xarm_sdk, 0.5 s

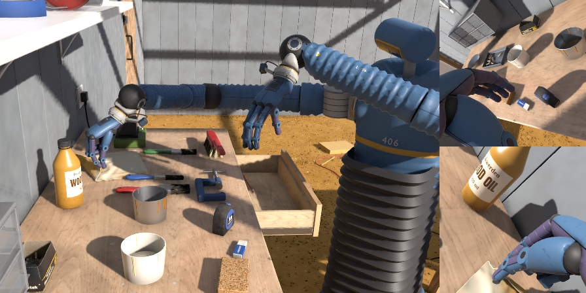R 900 -641 211, 11 -4 -99, 96 -25 12, 0, tips 16 30 144, 15 42 142, 6 36 76, -9 35 58. L 741 -139 386, 0 0 -100, -100 0 0, 116, tips 15 27 139, 23 -111 142, 6 -111 142, -10 -112 137. Camera 1623 430 742, -73 -59 -35, -64 77 3
right.set_servo_cartesian([900.0, -641.2, 210.7, 173.2, 0.3, 75.2])
right.set_gripper_position(0)
right.move_thumb(16.2, 30.0, 144.3)
right.move_index(15.4, 42.1, 141.7)
right.move_middle(6.4, 36.3, 75.6)
right.move_ring(-8.9, 35.4, 58.0)
left.set_servo_cartesian([740.5, -139.0, 386.1, 179.9, 0.1, -90.0])
left.set_gripper_position(850)
left.move_thumb(15.2, 26.8, 138.8)
left.move_index(23.0, -110.9, 142.2)
left.move_middle(6.0, -110.9, 142.1)
left.move_ring(-10.5, -111.6, 137.4)

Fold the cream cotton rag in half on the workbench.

right.set_servo_cartesian([846.4, -604.9, 248.0, 165.4, 0.0, 61.1])
right.move_thumb(17.3, 62.6, 139.4)
right.move_index(21.4, 16.8, 125.5)
right.move_middle(7.1, 36.3, 72.1)
right.move_ring(-8.9, 35.5, 58.0)
left.set_servo_cartesian([740.1, -139.1, 386.3, 179.9, 0.1, -90.0])
